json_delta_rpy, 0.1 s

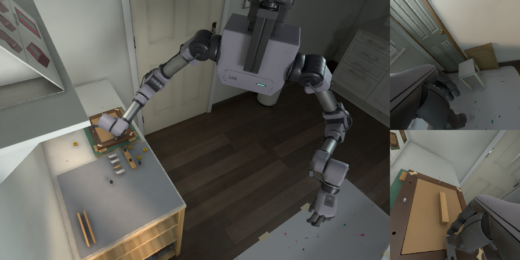R 199 -652 75, -3 -5 -100, -94 -33 4, 0, tips 14 39 124, 21 50 126, 5 45 63, -12 43 56, -28 40 51. L 401 401 202, 1 -1 -100, -100 1 -1, 34, tips 15 -23 124, 23 -71 125, 5 -71 125, -11 -40 66, -27 -38 60. Base. Camera 973 2 1142, -66 -15 -73, -31 95 8

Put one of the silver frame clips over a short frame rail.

{"right": {"position": {"x": -0.2, "y": -0.4, "z": -0.6}}}
